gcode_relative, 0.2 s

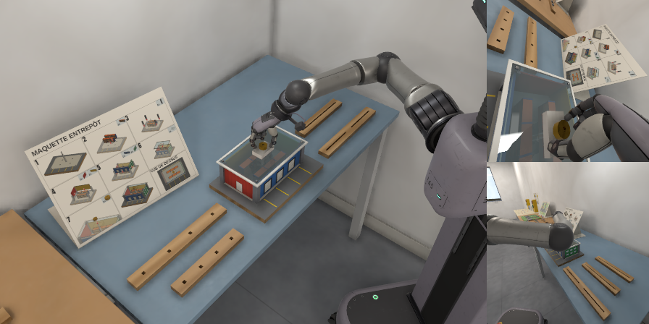R 452 -370 866, -2 1 -100, 99 -13 -2, 23, tips 12 15 104, 12 65 105, 6 37 62, -8 34 55. Base. Camera 697 658 1809, -13 -71 -69, -98 18 -1

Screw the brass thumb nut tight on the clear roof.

G91 G1 X-0.5 Y-0.8 Z-0.6 A0.1 B0.1 C21.5 S21.8
